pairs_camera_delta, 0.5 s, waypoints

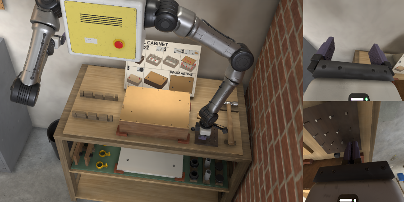R 268 187 1713, -5 68 73, -11 72 -68, 2. L -505 -343 1698, 5 -56 83, 99 16 4, 94. Base. Camera 1416, 5 -69 -73

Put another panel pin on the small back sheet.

R: position x=-4 y=-84 z=-87 rotation rx=+0.0 ry=-0.1 rz=+0.0 grip=-2 | L: position x=+0 y=+0 z=+0 | base forward=+0 left=+0 turn_left=+0.0
